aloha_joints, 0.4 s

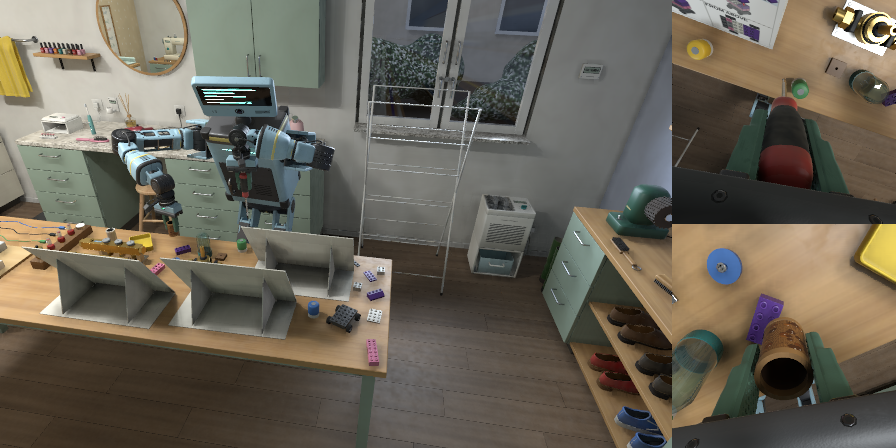R joints 124 45 -116 115 -89 71 -101, 441 -207 122, 0 1 -100, -19 -98 -1, 38. L joints 130 35 -80 111 112 -103 91, 405 135 353, -1 0 -100, 21 -98 0, 29. Torso joints 449. Base. Camera 1727 797 1057, -84 -18 -52, -23 97 3
[2.261, 0.617, -1.397, 1.929, 1.951, -1.806, 1.588, 0.26, 2.168, 0.779, -2.017, 2.001, -1.546, 1.234, -1.770, 0.34, 0.449, 0.000, 0.000, 0.000]

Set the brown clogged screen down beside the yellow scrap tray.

[2.269, 0.618, -1.416, 1.928, 1.954, -1.793, 1.581, 0.00, 2.148, 0.913, -2.121, 2.087, -1.653, 1.171, -1.728, 0.31, 0.450, 0.000, 0.000, 0.000]
